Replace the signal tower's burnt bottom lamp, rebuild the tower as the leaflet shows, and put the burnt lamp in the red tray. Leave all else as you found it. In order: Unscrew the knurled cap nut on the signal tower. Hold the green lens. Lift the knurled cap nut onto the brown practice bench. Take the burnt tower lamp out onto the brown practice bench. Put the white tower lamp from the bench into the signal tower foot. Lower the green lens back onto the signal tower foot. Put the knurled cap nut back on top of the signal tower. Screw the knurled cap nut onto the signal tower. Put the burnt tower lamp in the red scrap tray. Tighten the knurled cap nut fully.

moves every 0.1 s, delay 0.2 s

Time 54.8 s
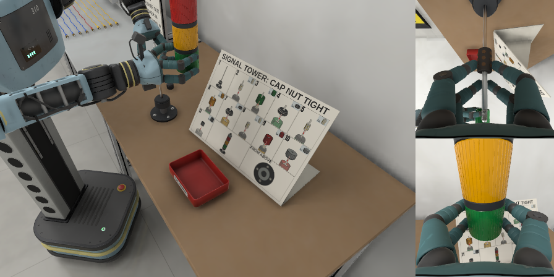C544 R486586411587500549549500413048t518468630i519533631m481533631r481468631e385573329 L457610461535573442586500552018t518517631i519482631m481491628r481509628e407564563

L497434499500501500500e500478494
L488446491500505500500e503479492
L478463480499510500500e507482488
L466487467499516500500
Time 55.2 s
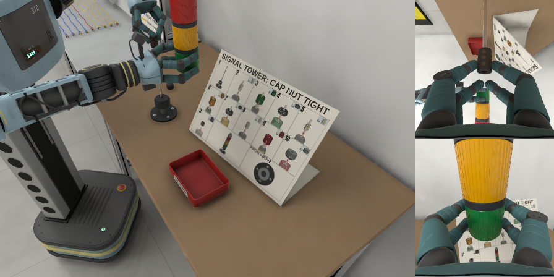C544 R486586411587500549549500413048t518468630i519533631m481533631r481468631e385573329 L457588461535573442586500551018t518517631i519483631m481491628r481509628e406557562

L459509460500519500500
L455527457500521500500
L457540459500520500500i499510496
L463552467499517500500
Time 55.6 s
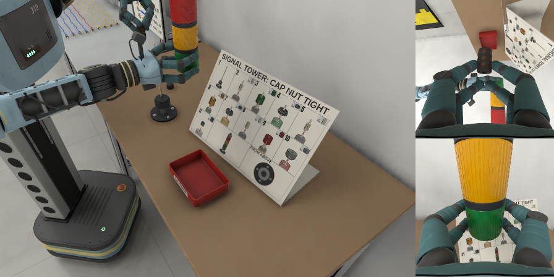C544 R486586411587500549549500413048t518468630i519533631m481533631r481468631e385573329 L448583452527573437592500539018t518517631i519483631m481492628r481509628e409554558

L471562476499513500500e520510486
L480569487
L488573495
L492575500500502500500
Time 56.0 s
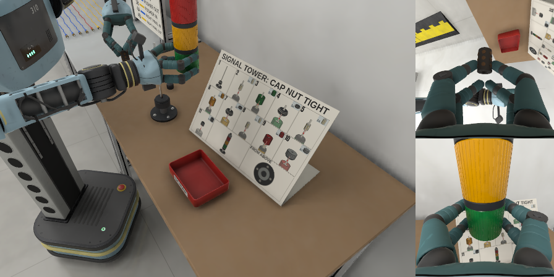C544 R486586411587500549549500413048t518468630i519533631m481533631r481468631e385573329 L436598440514573434598500521018t518517631i519483631m481492628r481509628e416555553

L494576503
L494576505e513536496
L493576508e510540496
L491575513e504544501
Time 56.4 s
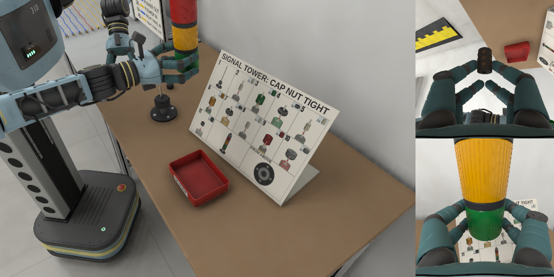C544 R486586411587500549549500413048t518468630i519533631m481533631r481468631e385573329 L433624439511573433599500517018t518517631i519483631m481492628r481508628e422565549

L488572516e498545505
L489562516e495540506
L490550514e492536506
L493536509e493529503
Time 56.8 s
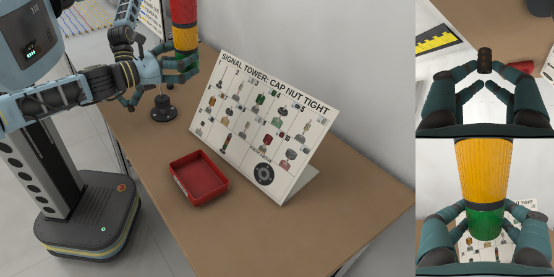C544 R486586411587500549549500413048t518468630i519533631m481533631r481468631e385573329 L432645442511573433599500517018t518517631i519483631m481492628r481508628e423576550

L495527505500500500500e494524502
L498517502e497515500
L499510501e499509498
hold
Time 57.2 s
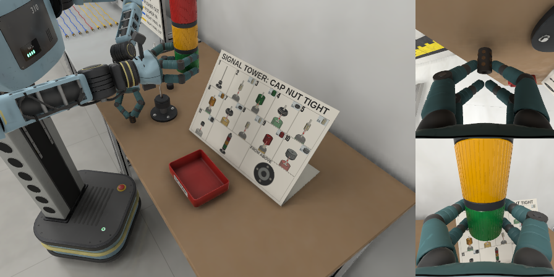C544 R486586411587500549549500413048t518468630i519533631m481533631r481468631e385573329 L430660445511573433599500517018t518517631i519483631m481492628r481508628e421588551

hold
hold
Lt500496499i499507498
Rt500532490i500450471r500549473 Lt500499500i500502499
Lt500501500i500499500m500499500r500501500
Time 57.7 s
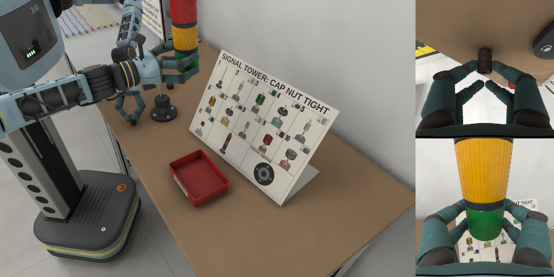C544 R486586411587500549549500413048t518468630i519533631m481533631r481468631e385573329 L430662445511573433599500517018t518517631i519483631m481492628r481508628e421588551

Lt500503500i500497500m500496500r500503500
Lt500505500i500495500m500494501r500506501
Lt500506500i500494500m500489502r500510502
Lt500504500i500497500m500490502r500510502
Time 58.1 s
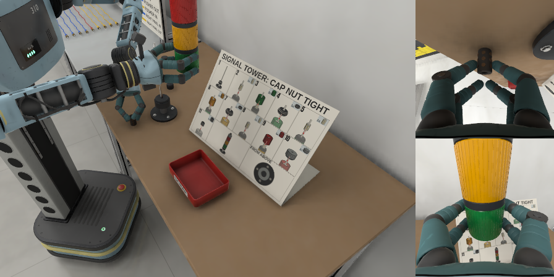C544 R486586411587500549549500413048t518468631i519533631m481533631r481468631e385573329 L430662445511573433599500517022t518519631i519481631m481490628r481510628e421588551

Lt500501500m500491502r500509502
hold
L499492500r500504501
L499483501
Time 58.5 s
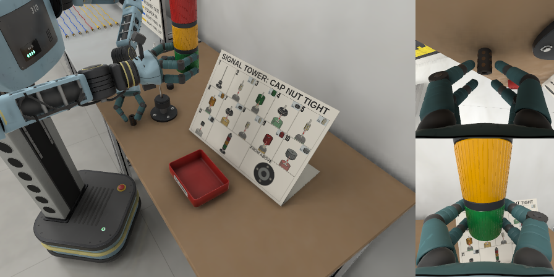C544 R486586411587500549549500413048t518468631i519533631m481533631r481468631e385573329 L430662445511573433599500517030t518523631i519477631m481479631r481521630e421588551

L502469508500498500500m500499500
L505460519500495500500e484473520
L510464535500491500500e470472532
L516473550500488500500e453480541
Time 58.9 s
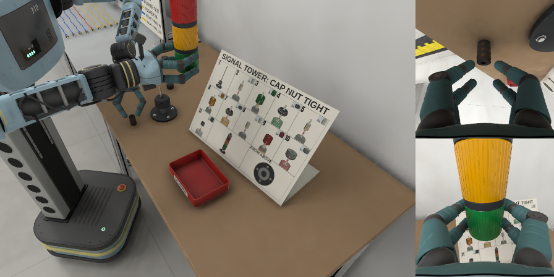C544 R486586411587500549549500413048t518468631i519533631m481533631r481468631e385573329 L431654447513573433598500519030t518523631i519477631m481478631r481523631e418584554

L520483560500486500500e440491543
L524487564500484500500
L529491562500483500500
L537493557500482500500
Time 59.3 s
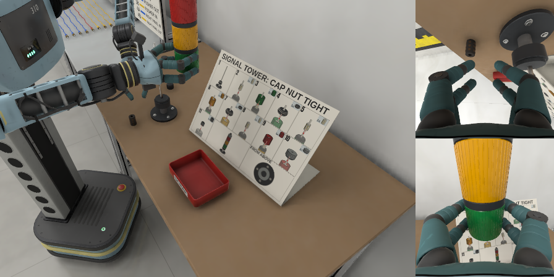C544 R486586411587500549549500413048t518468631i519533631m481533631r481468631e385573329 L436647462521573435595500530030t518523631i519477631m481477631r481523631e407579564

L547496547500481500500
L556499538500481500500
L563502528500481500500
L566504522500481500500
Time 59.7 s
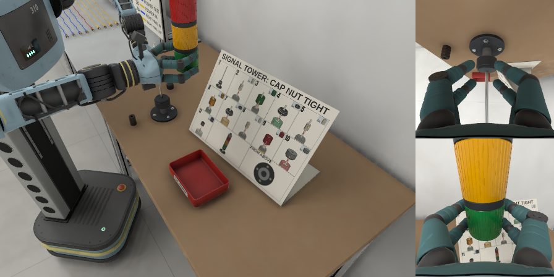C544 R485586411587500549549500413048t518468631i519533631m481533631r481468631e385573329 L449645479533573440587501548030t518523631i519477631m481477631r481523631e391579572

L567504518501481499500e536496485
L567504516501481499500e538495482
L568503516501481499500e538495479
L568504515500481499500e538497477
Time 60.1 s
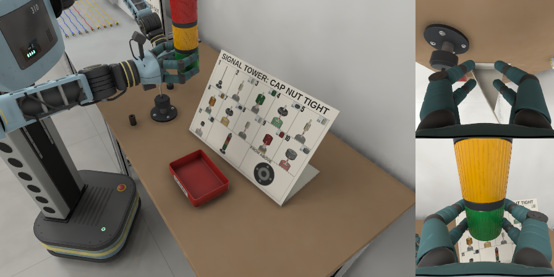C544 R486586411587500549549500413048t518468631i519533631m481533631r481468631e385573329 L473647487545573449574501567030t518523631i519477631m481477631r481523631e400578568

L568504515500481499500
L568504515500481499500
L568504515501481499500
L568504515501481499500
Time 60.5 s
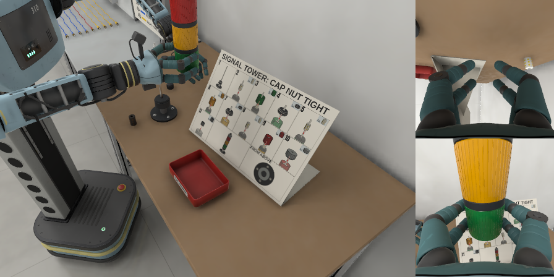C544 R486586411587500549549500413048t518468631i519533631m481533631r481468631e385573329 L493648492553573458561501579030t518523631i519477631m481477631r481523631e409577563

L568504515501481499500e538507460
L568504515501481499500e537508455
L567503515501481499500e536511450
L563503514501482499500e532517447
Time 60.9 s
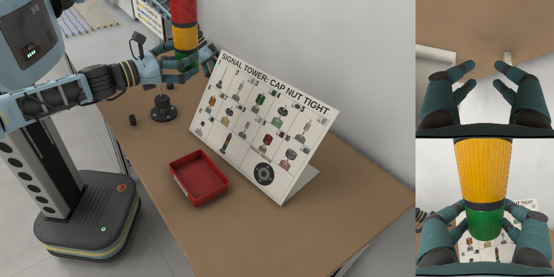C544 R486586411587500549549500413048t518468631i519533631m481533631r481468631e385573329 L515650497560574470544501590030t518523631i519477631m481477631r481523631e421579553

R498499500 L551502511500485499500e526518451
L537502507500489499500
L521501504
L509500502
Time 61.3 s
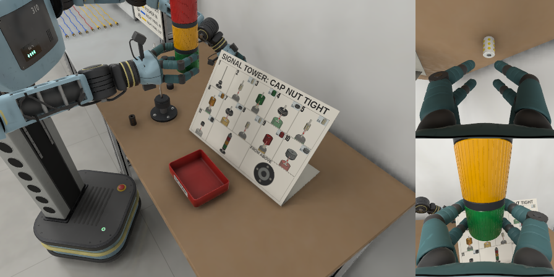C544 R486586411587500549549500413048t518468631i519533631m481533631r481468631e385573329 L537652502565574482526501597030t518523631i519477631m481477631r481523631e432584535

hold
hold
hold
hold
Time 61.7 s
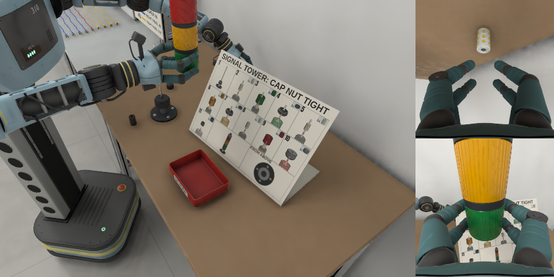C544 R486586411587500549549500413048t518468631i519533631m481533631r481468631e385573329 L539652502566573484523501597030t518523631i519477631m481477631r481523631e433585531

hold
hold
L497498499
hold
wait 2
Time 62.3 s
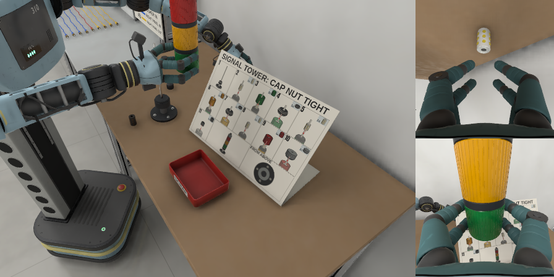C544 R486586411587500549549500413048t518468631i519533631m481533631r481468631e385573329 L539652502566573484523500597030t518523631i519477631m481477631r481523631e433585531

L498504500
L498509500
L498517499
L497521498
L498521499
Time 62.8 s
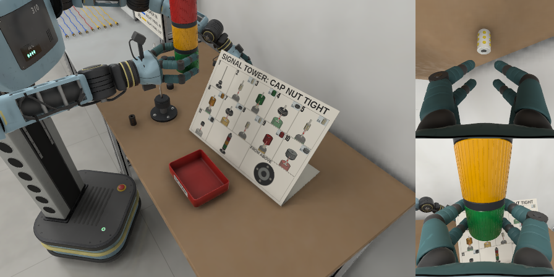C544 R486586411587500549549500413048t518468631i519533631m481533631r481468631e385573329 L539653502566573484523500597030t518523631i519477631m481477631r481523631e433587530

L497518498t500494500i500506500m500506500r500495500
L498513499t500498500i500502500m500502500r500499500
L497509500t500496499i500508498m500507498r500493498
Lt500495500i500505500m500505500r500496500
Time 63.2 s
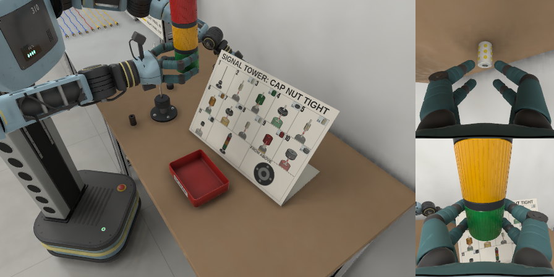C544 R486586411587500549549500413048t518468631i519533631m481533631r481468631e385573329 L539660501566573484523501597028t518522631i519478631m481478631r481522631e433590528

Lt500496500
Lt500501501i500498501r500498501
Lm500504501r500497501
Lr500496501
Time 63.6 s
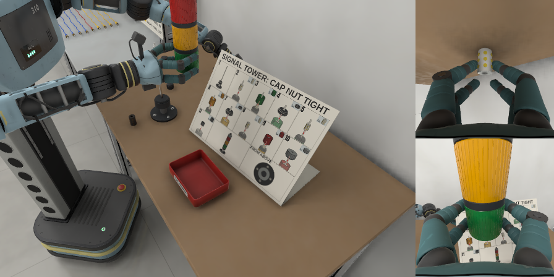C544 R486586411587500549549500413048t518468631i519533631m481533631r481468631e385573329 L539662501566573484523500597019t518517631i519482631m481484631r481517630e433592527

Lt500498499i500503499m500501500r500499500
Lt500494498i500509497m500505497r500495497
L498497500t500494500i500506500m500501500r500498500
L498490500t500499500i500502500m500502500r500498500
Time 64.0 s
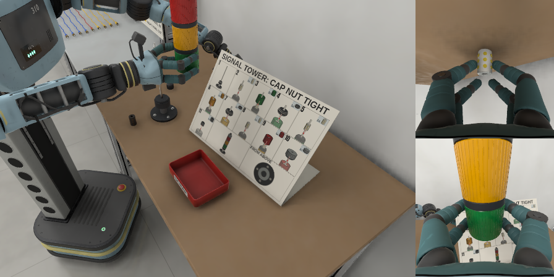C544 R486586411587500549549500413048t518468631i519533631m481533631r481468631e385573329 L539662501566573484523500597022t518519631i519481631m481487631r481514631e433592527

L498480500t500497499i500506498m500505499r500495499
L497463500t500496497i500509496m500507497r500493497
L496447499t500494498i500510496m500508497r500492497
L489436496500503500500
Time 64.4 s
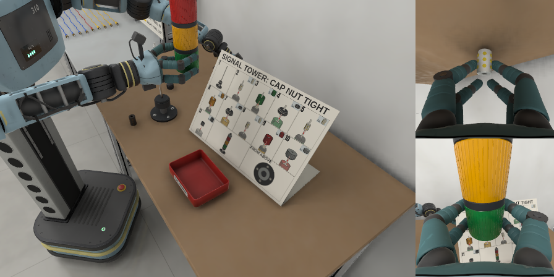C544 R486586411587500549549500413048t518468631i519533631m481533631r481468631e385573329 L539659501566573484523500597018t518517631i519483631m481491630r481510630e433589529

L480433492500507500500
L468437486500511500500
L459443481500515500500
L452448477500517500500e477474534
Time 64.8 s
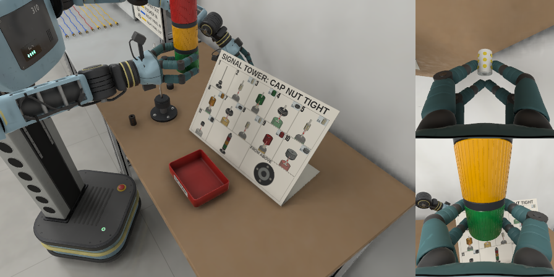C544 R486586411587500549549500413048t518468631i519533631m481533631r481468631e385573329 L536640500566573482527500596017t518517631i519483631m481494629r481507629e430577539

L449450476500519500500e476478531
L448452475499520500500
L448452475499520501500
L449452475499520501500
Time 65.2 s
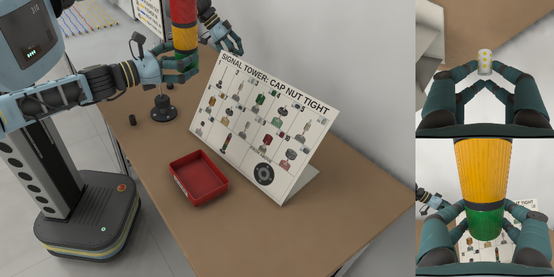C544 R486586411587500549549500413048t518468631i519532631m481533631r481468631e385573329 L521623493562573471543499590017t518517631i519483631m481494629r481507629e422569551

L449452475500520501500
L449453475500520501500
L448453474500520501500
L448452474500520501500
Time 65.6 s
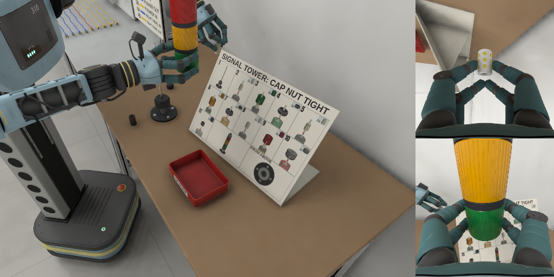C544 R486586411587500549549500413048t518468631i519532631m481533631r481468631e385573329 L507610486555573459559500581017t518517631i519483631m481494629r481507629e416566556

L448452474500520500500
L447455474500519500500e491488504
L445459473500517501500
L441469471500514501500
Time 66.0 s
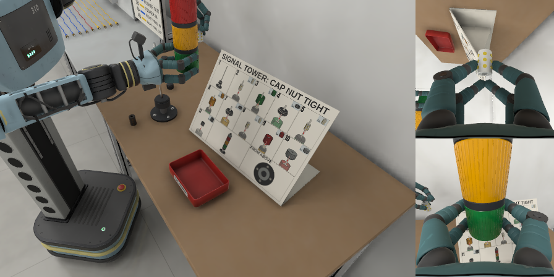C544 R486586411587500549549500413048t518468631i519532631m481533631r481468631e385573329 L489593476544573448576499564017t518517631i519483631m481494629r481507629e411563560

L438479470500510501500
L438490470
L443498472
L457506479
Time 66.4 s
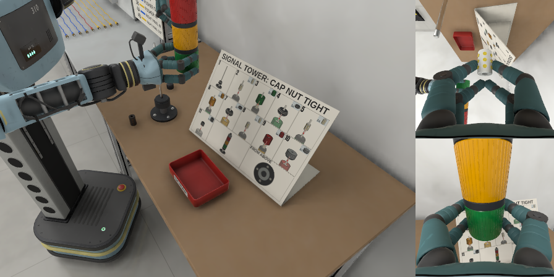C544 R486586411587500549549500413048t518468631i519532631m481533631r481468631e385573329 L473584469537573443584499554017t518517631i519483631m481494629r481507629e409560561

L474511487
L487510494
hold
L497502500
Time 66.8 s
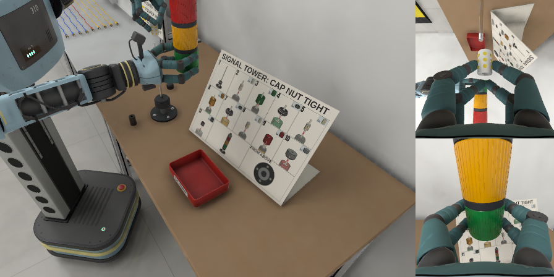C544 R485586411587500549549500413048t518468631i519532631m481533631r481468631e385573329 L458585461536573442585499552017t518517631i519483631m481494629r481507629e407560562

hold
hold
L499503501
L499507501
L499511501
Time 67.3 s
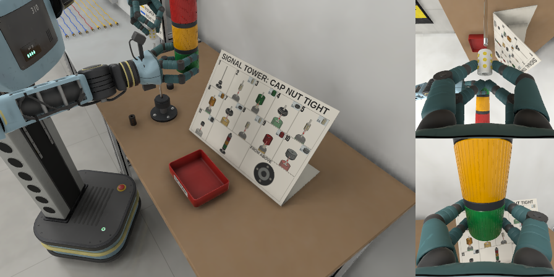C544 R486586411587500549549500413048t518468631i519532631m481533631r481468631e385573329 L457587461535573442586500552017t518517631i519483631m481494629r481507629e407560562

L498514501
L498515500
L498518500
Ri499451472m499450475r499549473 L498528500e500507502
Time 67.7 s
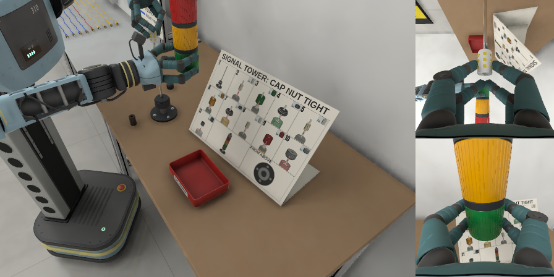C544 R486586411587500549549500413048t518468631i519532631m481533631r481468631e385573329 L457590461535573442586500552017t518517631i519483631m481494629r481507629e407561562

L499539501e500509502
L498550501e501513502
L498557501e503515501
L498562500e505516500
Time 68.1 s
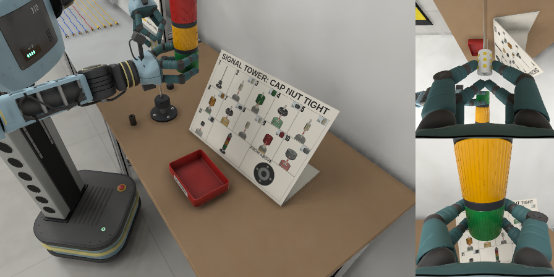C544 R486586411587500549549500413048t518468631i519533631m481533631r481468631e385573329 L457600461535573442586500552017t518517631i519483631m481494629r481507629e407565563

L498563500
L498564501
L498562501
L498557501
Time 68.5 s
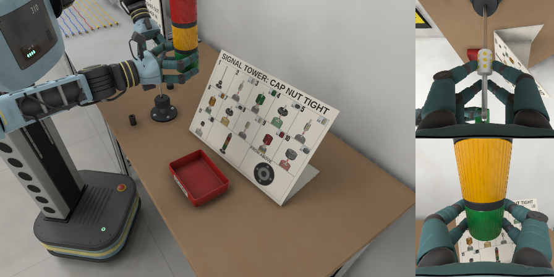C544 R486586411587500549549500413048t518468631i519533631m481533631r481468631e385573329 L457617461535573441586500552017t518517631i519483631m481494629r481507629e408569563

L498548500
L497536500
L498524500e506507496
L498514501e504503497
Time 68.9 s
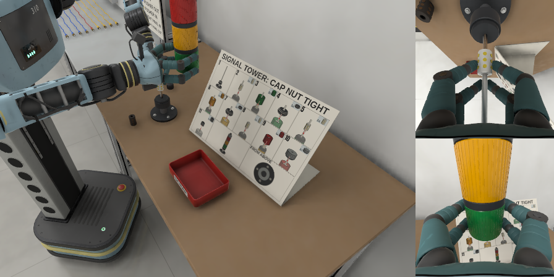C544 R486586411587500549549500413048t518468631i519533631m481533631r481468631e385573329 L457636461535573441586500551017t518517631i519483631m481494629r481507629e411575562

L498508501t500495498i500506498m500503499r500498499
L498504501500500500500t500498500i500502500m500501500r500499500
Lt500501500i500499500m500499500r500501500
Lt500503500i500497500m500497500r500503500
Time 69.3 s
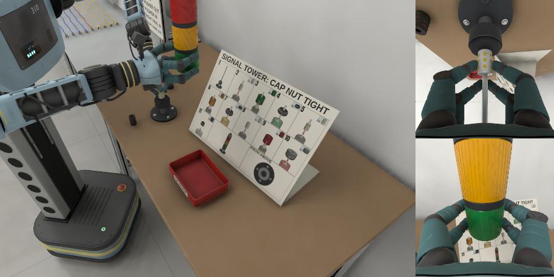C544 R486586411587500549549500413048t518468631i519533631m481533631r481468631e385573329 L457643461535573442586500552017t518517631i519483631m481494629r481507629e412577561

Lt500505500i500495500m500495500r500505500
L499499500t500509500i500491500m500486501r500513501
Lt500506500i500495500m500486502r500513502
Lt500502500m500488502r500511502
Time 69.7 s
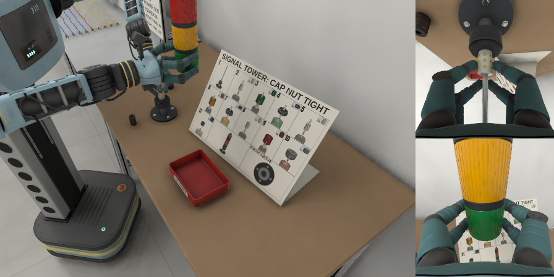C544 R486586411587500549549500413048t518468631i519533631m481533631r481468631e385573329 L457643461535573441586500551023t518520631i519481631m481492629r481509629e412577561

Lm500493501
Lr500504500
Lr500502500
hold
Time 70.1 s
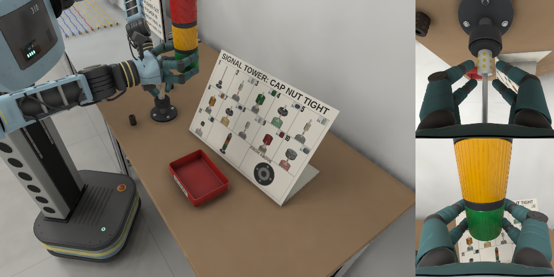C544 R486586411587500549549500413048t518468631i519533631m481533631r481468631e385573329 L457643461535573441586500551033t518524631i519476631m481477631r481523631e412577561

Lm500499500
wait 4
L499500500
hold
hold
R496498505500499500500 L495498507
R493498511500497500500 L490497515
R486498522500494500500 L482495531
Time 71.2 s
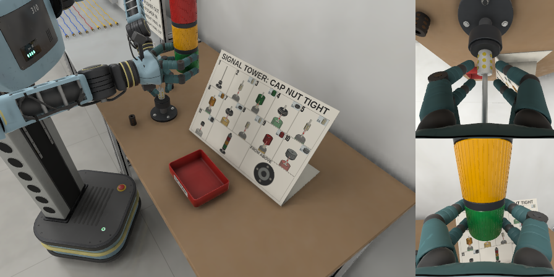C544 R486586411587500549549500413048t518468631i519533631m481533631r481468631e385573329 L457643461535573441586500551032t518524631i519476631m481476631r481524631e412577561

R479498533500492499500i499451472m499450475r499549472e508496504 L476494543501498501500t501499500i500501500m500502500r500499500
R473499544500490499500i499451472m499450475r499549472 L478496547503493505500t501495499i500506499m500507499r500494499
R470499551500488500500i499451472m499450475r499549472 L485500543506488509500t500499500i500501500m500501500r500499500
R469499554500487500500i499451472m499450475r499549472 L494505535508485513500t500496499i500506499m500506499r500494499
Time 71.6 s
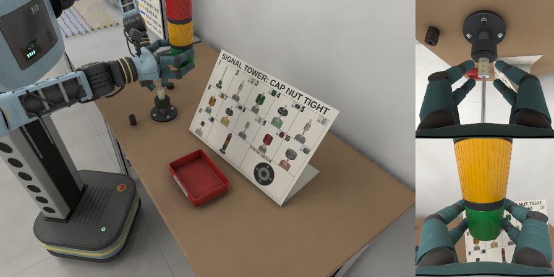C544 R480586420583500556556500417048t518468631i519533631m481533631r481468631e387572330 L451642473536574443584501554030t519523631i519477631m481477631r481523631e398577569

R469499554500487500500i499451472m499450475r499549472 L502507529509483514500t500501500i500499500m500498500r500501500
R468499554500487500500i499451472m499450475r499549472 L505508525510482514500
R466499554500487500500i499451472m499450475r499549472 L506508523510482514500
R466498555500486500500i499451472m499450475r499549472 L506507522510482514500m500499500
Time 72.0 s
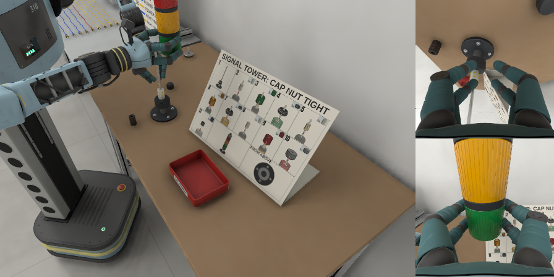C544 R471586438575500567567500425048t518468631i519533631m481533631r481468631e394571335 L450644483533583456573507568026t519522631i519479631m481479631r481520631e394577571

R466499554500487500500i499451472m499450475r499549472 L506507522510482514500
R470504549500488500500i499451472m499450475r499549472 L507508521510482514500
R474512542500490500500i499451472m499450475r499549472 L507508521510482514500
R483522528500493500500i499451472m499450475r499549472 L507508521509482513500
